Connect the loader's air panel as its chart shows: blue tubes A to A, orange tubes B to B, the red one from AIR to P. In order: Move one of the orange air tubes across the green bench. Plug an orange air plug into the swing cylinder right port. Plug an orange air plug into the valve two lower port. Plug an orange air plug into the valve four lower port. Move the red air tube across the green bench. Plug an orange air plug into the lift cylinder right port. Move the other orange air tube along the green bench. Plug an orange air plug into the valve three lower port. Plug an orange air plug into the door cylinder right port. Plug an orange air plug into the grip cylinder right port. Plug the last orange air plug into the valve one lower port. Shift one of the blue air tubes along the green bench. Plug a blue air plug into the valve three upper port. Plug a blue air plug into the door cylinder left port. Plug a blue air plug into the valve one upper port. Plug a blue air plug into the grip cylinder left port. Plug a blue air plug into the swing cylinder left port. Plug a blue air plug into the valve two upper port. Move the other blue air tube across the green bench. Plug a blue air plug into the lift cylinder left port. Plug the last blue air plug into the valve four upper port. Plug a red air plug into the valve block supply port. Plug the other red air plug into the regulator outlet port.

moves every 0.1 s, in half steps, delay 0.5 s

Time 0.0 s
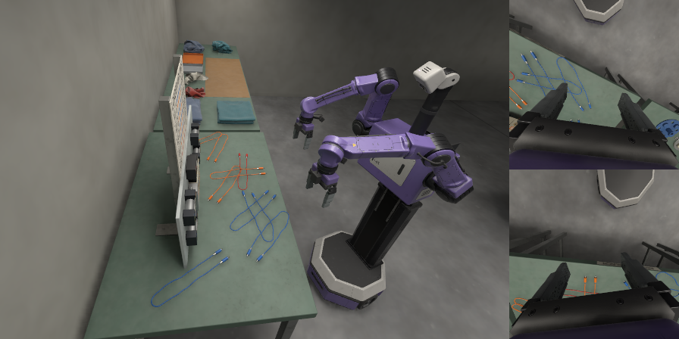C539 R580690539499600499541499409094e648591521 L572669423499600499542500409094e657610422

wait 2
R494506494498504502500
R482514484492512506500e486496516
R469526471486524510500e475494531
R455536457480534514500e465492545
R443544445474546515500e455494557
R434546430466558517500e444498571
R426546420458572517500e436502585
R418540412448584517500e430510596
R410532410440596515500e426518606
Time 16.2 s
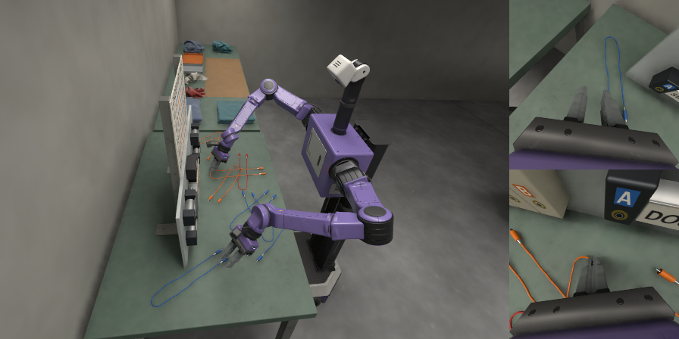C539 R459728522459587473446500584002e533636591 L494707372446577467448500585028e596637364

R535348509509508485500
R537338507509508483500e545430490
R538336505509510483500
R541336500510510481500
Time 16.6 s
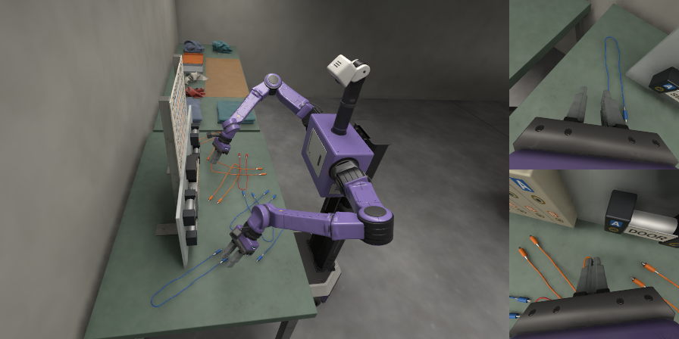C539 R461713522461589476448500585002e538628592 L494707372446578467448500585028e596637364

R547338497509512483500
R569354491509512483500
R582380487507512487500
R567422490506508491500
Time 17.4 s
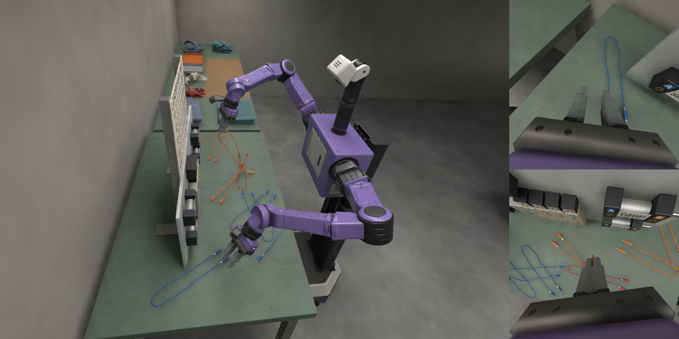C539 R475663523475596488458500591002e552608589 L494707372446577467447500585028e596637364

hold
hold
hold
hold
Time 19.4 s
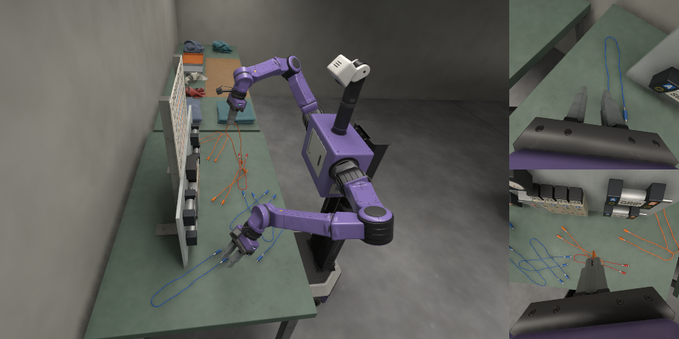C539 R482656522477597491460499592002e555606588 L494707372446577467448500585028e596637364

hold
hold
hold
hold
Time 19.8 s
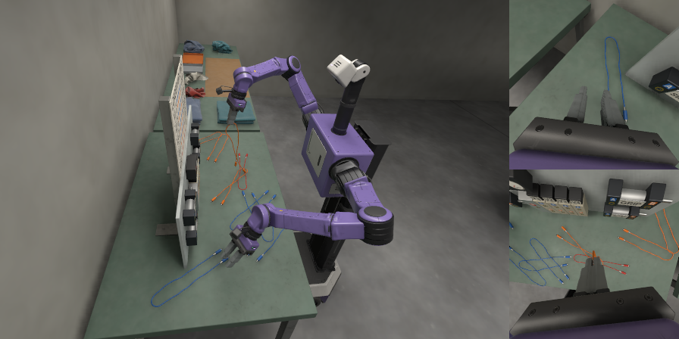C539 R482656522477597491460499592002e555606588 L494707372446577467448500585028e596637364

hold
hold
hold
hold
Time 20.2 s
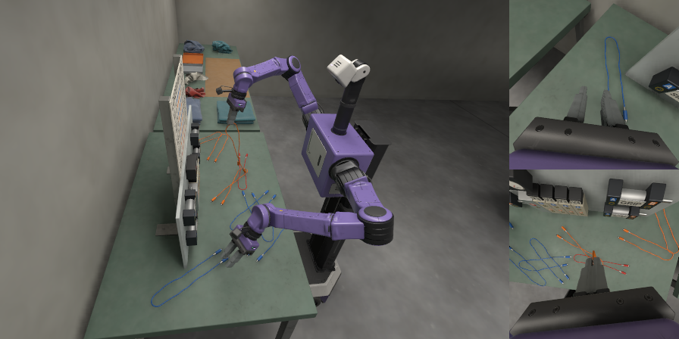C539 R482656522477597491460499592002e555606588 L494707372446577467448500585028e596637364

hold
hold
R500482500
R500462498498502502500
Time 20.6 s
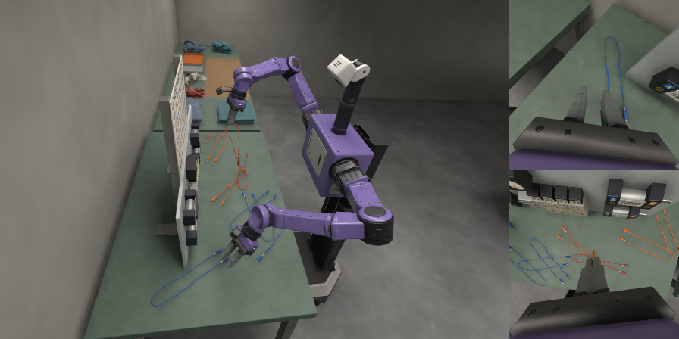C539 R482656522477597491460499592002e555606588 L494707372446577467448500585028e596637364

R505434495
R516420493497504504500
R545428488499504504500
R574446483500506502500e530490516
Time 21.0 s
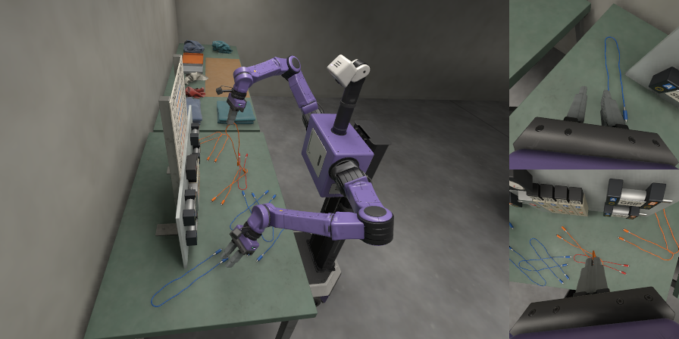C539 R482656522477597491460499592002e555606588 L494707372446577467448500585028e596637364

R601470480500508500500e522508533
R616486479500508500500e508524544
R621502484500508498500e497534548
R622516490500508498500e491540547
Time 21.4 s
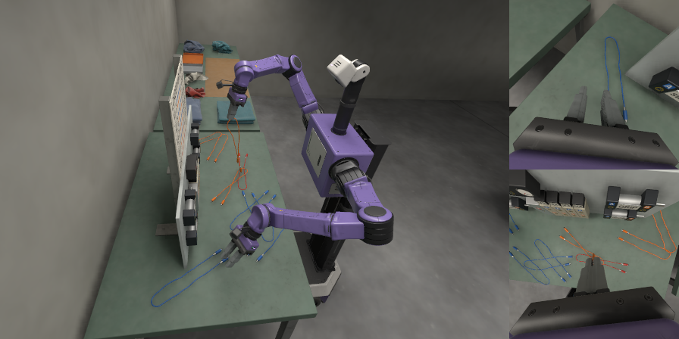C539 R483646522476596490461500592002e558603586 L494707372446577467448500585028e596637364

R617534504501508496500e497538546
R607550516501508494500e499544549
R582566542501508494500e501558559
R555576565501508494500
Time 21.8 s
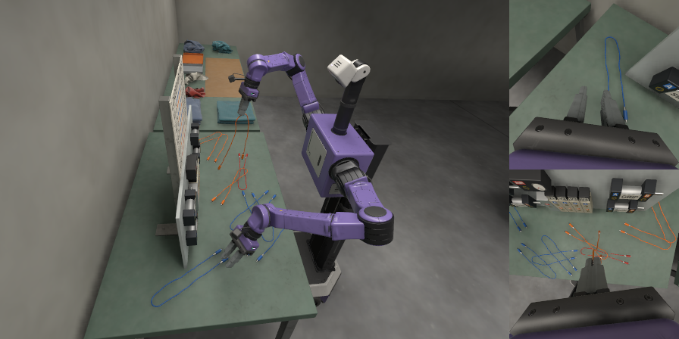C539 R499641518474596491465500594002e561605593 L494707372446578467448500585028e596637364

R523582592501506496500
R502586610503506496500
R491588622502506498500e541622587
R488590630502508498500e548640580
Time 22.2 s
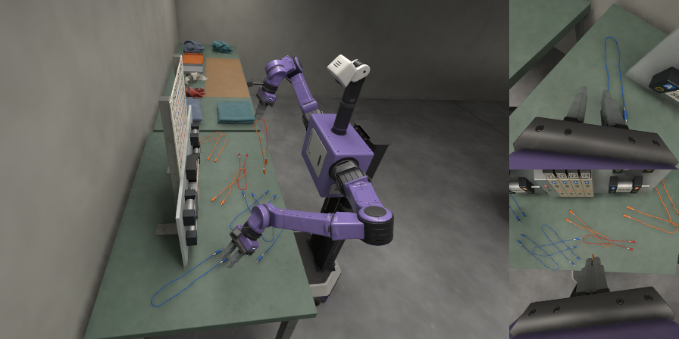C539 R518646519475597492469500595002e561613601 L494707372446577467448500585028e596637364

R487594632502508498500
R487596632502510498500
R486604628
R485612623502508500500
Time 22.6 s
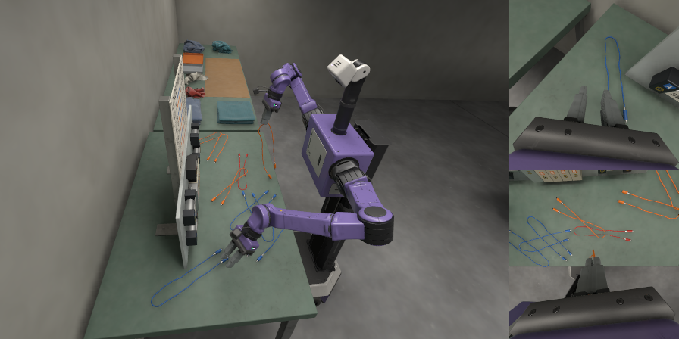C539 R522659534477597493473500596002e566628615 L494707372446578467448500585028e596637364

R484618619
R484622615
R486626609504504499500
R489630604504506499500
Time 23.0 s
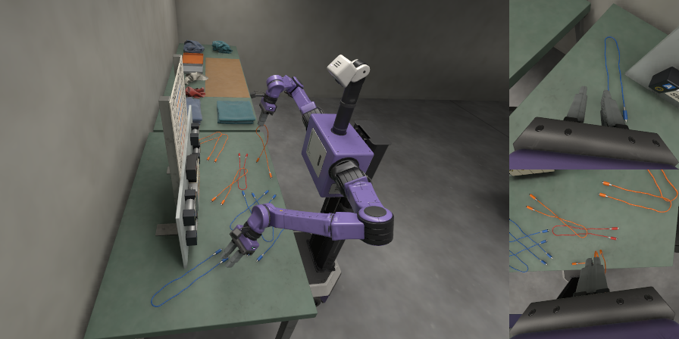C539 R520675555477597494477501597002e577654626 L494707372446577467448500585028e596637364

R490634596
R491634590502506500500
R493624580502506500500
R495610570
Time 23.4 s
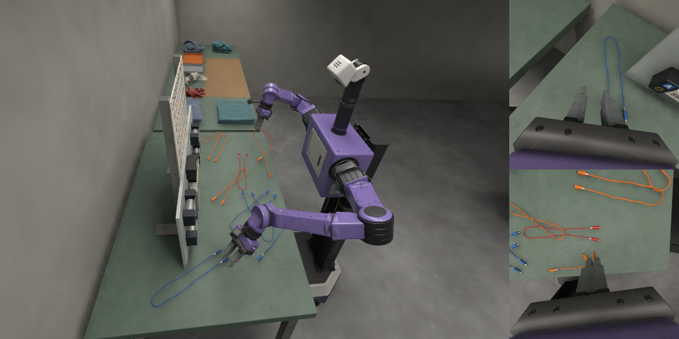C539 R517694574477597494480501598002e593677625 L494707372446577467448500585028e596637364

R494592564
R495578560
R496562552
R498548542
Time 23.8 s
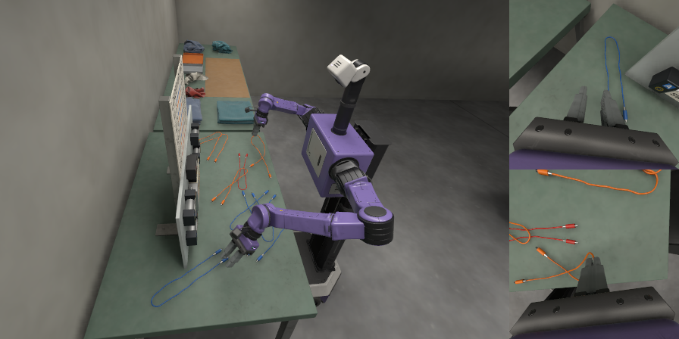C539 R515715590477597496483500599002e606686621 L494707372446577467448500585028e596637364

R499530526
R499516514
hold
hold
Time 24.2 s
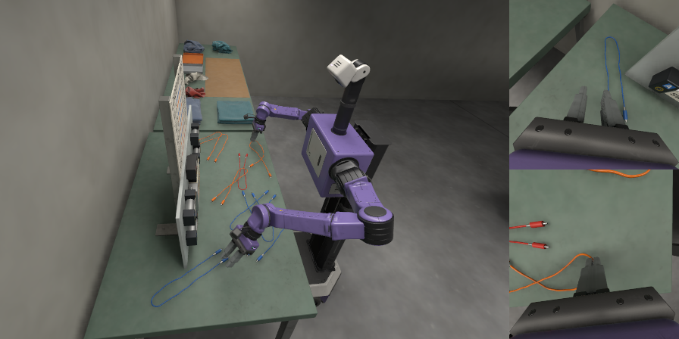C539 R515730600477597496484500599002e611689618 L494707372446577467448500585028e596637364

hold
R500500500500500500527 L499500514497498506500
R500496500 L498502530492496511500
R500482498 L503504549484494521500
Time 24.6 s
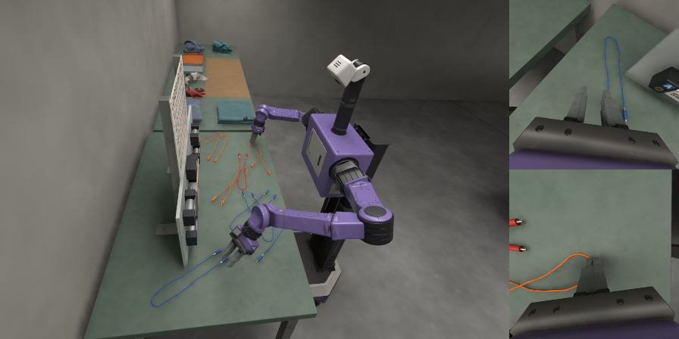C539 R514735605477597497484500599002e612690617 L494707372446577467448500585028e596637364

R502464498 L506504564478492532500
R502444498 L508504579472492542500e437492519
R503432496500498502500 L506502589469492547500e407494531
R492434486499490506500 L505500603466490549500e370498553
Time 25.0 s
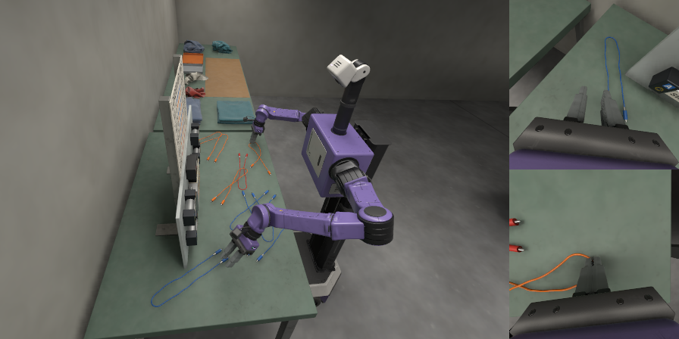C539 R514735605477597497484500599028e612690617 L494707373445576466447500585028e595636364

R484444477496482509500 L503500616469488547500e344510574
R478462476497478507500 L499504634472486542500e326528602
R475480479497476506500 L494508650478486532500e331546621
R474492487500476502500 L488512663484484519500e346554638
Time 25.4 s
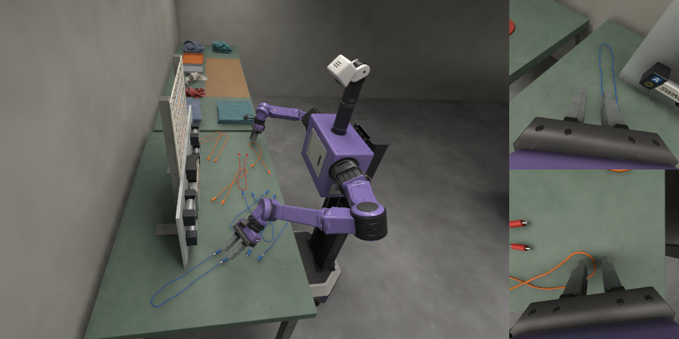C539 R515729605477597497484499599029e611688618 L495708384435561454443501582028e586634367

R471498491500476500500 L481516667494484509518e373550647
R464494485500472498500 L475520668505482497500e399540650
R454488473500464500500 L467524665515482486500e425534641
R436476451497454506500 L460522657522482480500e447532622
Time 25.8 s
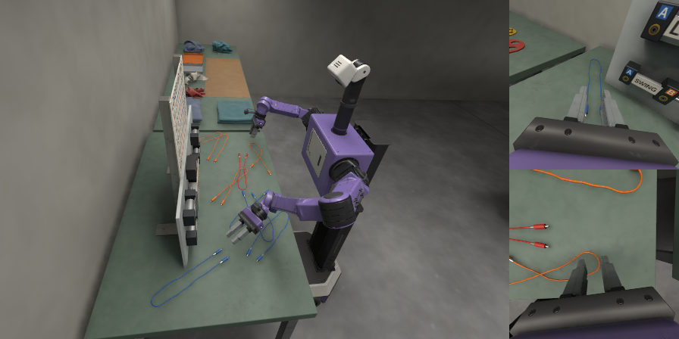C539 R512720601473596493475500597029e609687620 L495709402427534440436501577028e560637382

R421466432494444511500 L456520646527482475500e462538603
R414452405484436519500 L456516628529486475500e474540583
R416442384475430526500 L462512607529488477500e484534564
R436440376463432534500 L467510577526492480500e490530545
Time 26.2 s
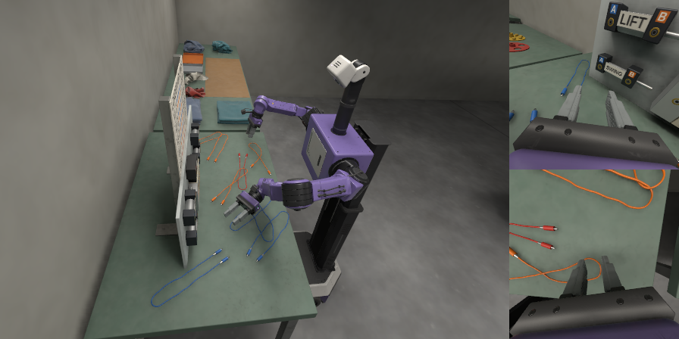C539 R507719599475596489461500592029e602683623 L492712429432528432429500571046e541644406

R458442378455438536500 L472508554524496482500e496522522
R477454394449448533500e486490499 L472508540526498482500e499524504
R488464412452456528500 L471510535528498481500e497526504
R492478435462468519500 L475510538523496486500e497524514
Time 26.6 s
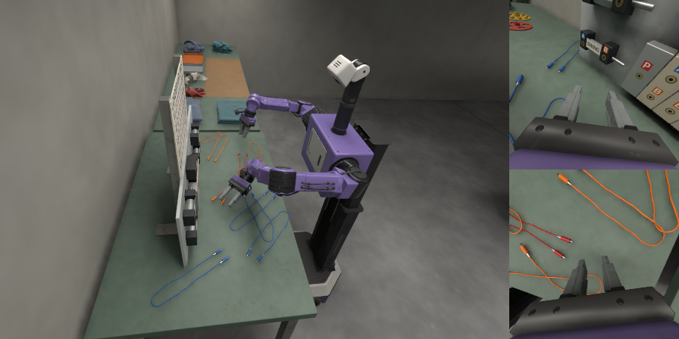C539 R494714586474594477434500575029e587675626 L485715454444546431422500563046e536651422

R494488456471476513500 L480512543514496490500
R497494475482486509500e494488501 L483518558507494497500
Re496496499 L485526568500494500500
L488534563500494502500
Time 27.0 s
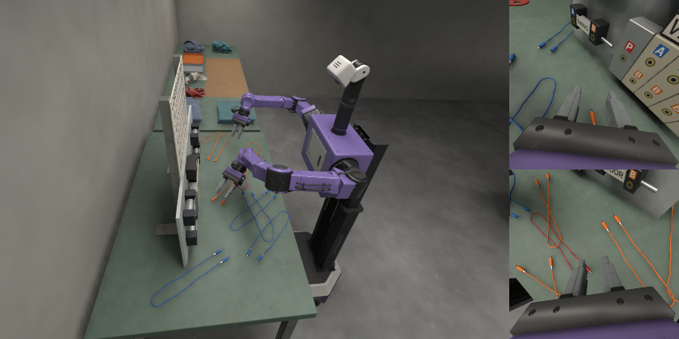C539 R487705566472580446412501548029e582671626 L481716464453561437420501560046e535655426

L492538543
L496530522500498502500
hold
hold
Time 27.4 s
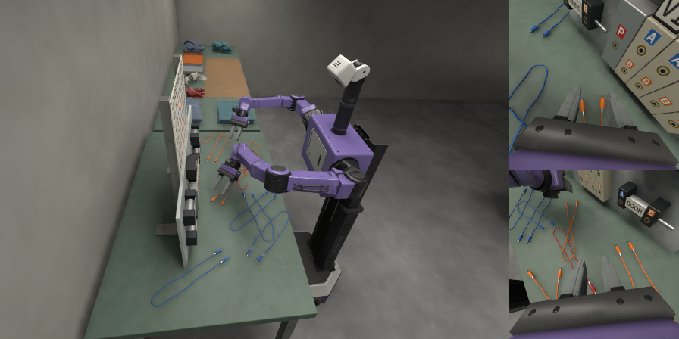C539 R486702559474568432407500536029e581669626 L477719472458569441418500558046e534659435

hold
hold
hold
Le501480504
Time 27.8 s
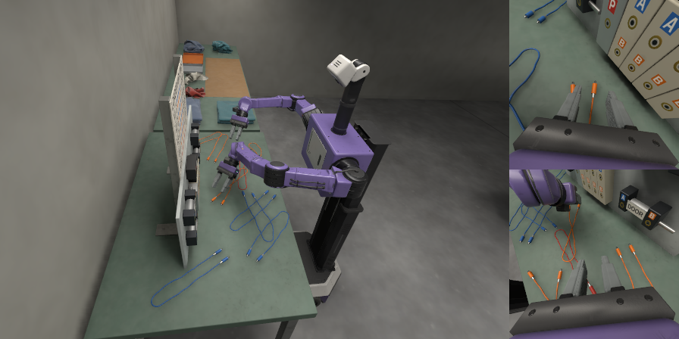C539 R486702559474567431406500535029e581669626 L476724479460568439417500555046e535663442

R500500498e500492502 Le501462516
Re500498500 Le505444527
Le508438532
Le510442534
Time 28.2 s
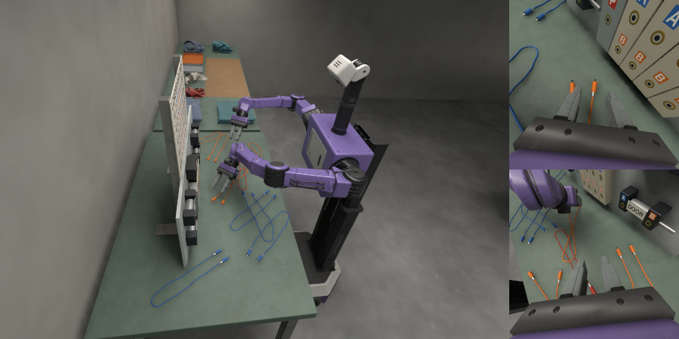C539 R486702559474567431406500535029e581669626 L476724479459568439417500555046e535663442

hold
hold
hold
hold
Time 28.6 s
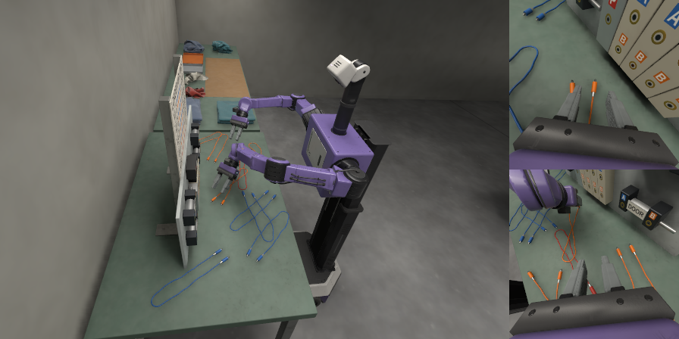C539 R486702559474567431406500535029e581669626 L476725479459568439417500556046e536656446

hold
L492510490500500500482
L486520479
L480532468
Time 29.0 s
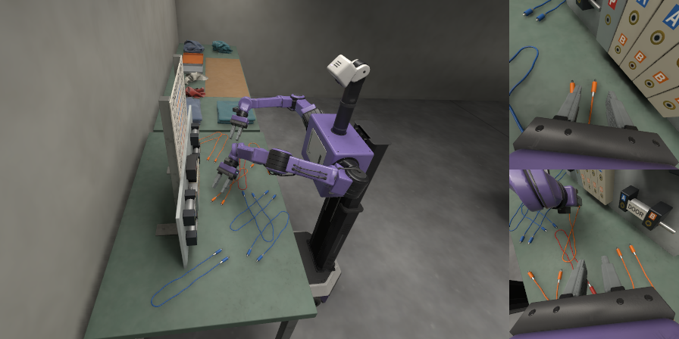C539 R486702559474567431406500535029e581669626 L476724479459568439417500556046e537651449

L478538465
L482540474
L489536484
L495524493
L498512498500500502472
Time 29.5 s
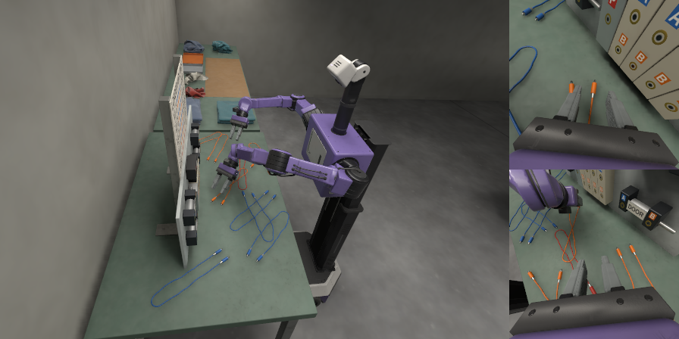C539 R486702559474567431406500535029e581669626 L474726477459568439417500555046e536653448

hold
hold
hold
hold
